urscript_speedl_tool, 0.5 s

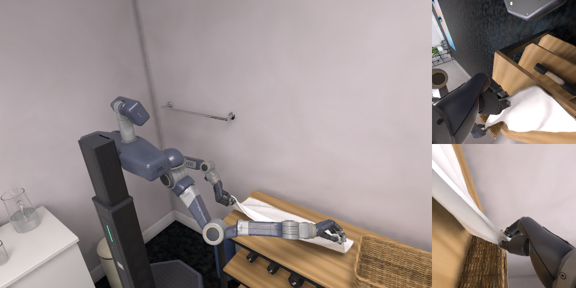R 436 864 819, 73 61 -31, 59 -32 74, 0, tips 17 45 125, 24 58 127, 4 51 125, -12 47 122, -28 49 109. L 15 909 1179, 84 53 -9, 41 -52 75, 0, tips 16 -41 125, 22 -52 126, 3 -49 124, -12 -47 122, -28 -49 110. Camera 999, -4 42 91, 100 8 0

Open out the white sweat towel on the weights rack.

speedl(in_tool([-0.057, 0.129, -0.054, 0.15, -0.09, -0.17]), a=5) # right
rq_move(255) # right
set_thumb([0.000, 0.000, 0.000]) # right
set_index([0.000, 0.000, 0.000]) # right
set_middle([0.000, 0.000, 0.000]) # right
set_ring([0.000, 0.000, 0.000]) # right
set_little([0.000, 0.000, 0.000]) # right
speedl(in_tool([-0.023, 0.093, -0.004, -0.03, -0.01, -0.25]), a=5) # left
rq_move(255) # left
set_thumb([0.000, 0.000, 0.000]) # left
set_index([0.000, 0.000, 0.000]) # left
set_middle([0.000, 0.000, 0.000]) # left
set_ring([0.000, 0.000, 0.000]) # left
set_little([0.000, 0.000, 0.000]) # left
